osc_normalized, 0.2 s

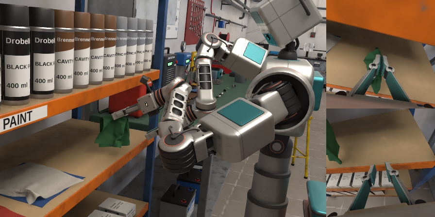R 533 68 967, 81 12 -57, 14 -99 0, 27. L 624 220 1070, 87 2 -49, 3 -100 0, 3. Camera 71 1442 1424, 28 -93 -23, -95 -31 9

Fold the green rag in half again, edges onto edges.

[-0.001, 0.007, 0.000, 0.000, 0.000, 0.001, 0.62, 0.000, -0.003, -0.001, 0.000, 0.000, 0.001, 1.00]
